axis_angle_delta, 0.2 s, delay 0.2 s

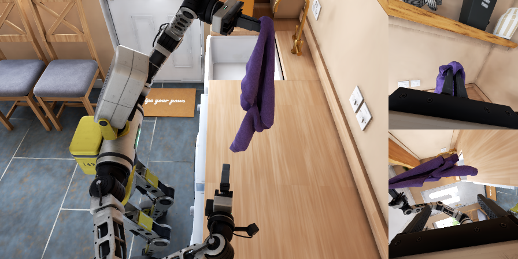R 428 -230 1257, 11 98 -17, -2 -17 -98, 110. L 518 67 1578, 90 -43 -9, -43 -90 0, 5. Base. Camera 387 -644 1998, -6 64 -77, 100 4 -4

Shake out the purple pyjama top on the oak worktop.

right position: 0.0 0.0 0.0
left position: 0.0 0.0 0.0; rotation: -0.33 -0.67 -0.66 0.1; gripper: 0.3
base: 0.0 0.0 0.0
